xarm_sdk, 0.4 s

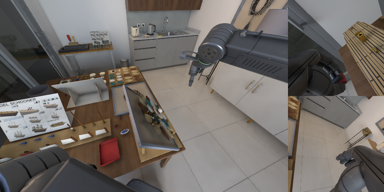R 568 -40 1259, 0 0 -100, 100 0 0, 81, tips 13 -10 103, 18 89 104, 3 89 105, -11 90 102, -24 88 86. L -171 667 893, 0 0 -100, 71 -71 0, 13, tips 13 -27 104, 20 -52 105, 5 -53 105, -8 -35 47, -18 -35 43. Base. Camera 129 30 1514, 67 26 -69, 35 -94 0
right.set_servo_cartesian([568.1, -40.3, 1259.1, -179.8, 0.1, 90.0])
right.set_gripper_position(850)
right.move_thumb(12.6, -10.3, 103.3)
right.move_index(17.7, 89.0, 104.3)
right.move_middle(3.3, 89.5, 105.3)
right.move_ring(-10.5, 89.9, 102.2)
right.move_little(-23.7, 87.8, 85.8)
left.set_servo_cartesian([-171.4, 666.9, 893.5, 180.0, -0.2, 44.9])
left.set_gripper_position(139)
left.move_thumb(12.7, -26.7, 104.0)
left.move_index(20.2, -52.2, 104.9)
left.move_middle(4.6, -52.7, 104.6)
left.move_ring(-8.1, -35.3, 46.8)
left.move_little(-18.3, -34.7, 43.0)
base.move(0.0, 0.0, 0.0)

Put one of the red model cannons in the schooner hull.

right.set_servo_cartesian([567.7, -40.6, 1259.3, -180.0, 0.1, 90.0])
left.set_servo_cartesian([-171.5, 666.5, 893.9, 179.9, -0.2, 44.9])
left.set_gripper_position(0)
left.move_thumb(14.1, -41.6, 99.1)
left.move_index(18.8, -44.2, 102.2)
left.move_middle(4.9, -46.5, 102.1)
left.move_ring(-8.2, -34.9, 47.0)
left.move_little(-18.0, -34.8, 43.0)
base.move(5.7, -9.8, -6.3)
